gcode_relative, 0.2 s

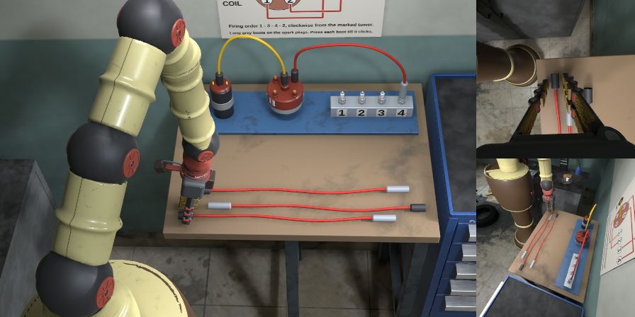R 425 -167 959, 3 23 -97, 98 -18 -1, 31. Camera -588 -288 2455, 61 -1 -79, -11 -99 -7

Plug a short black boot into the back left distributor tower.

G91 G1 X-0.7 Y0.4 Z-2.4
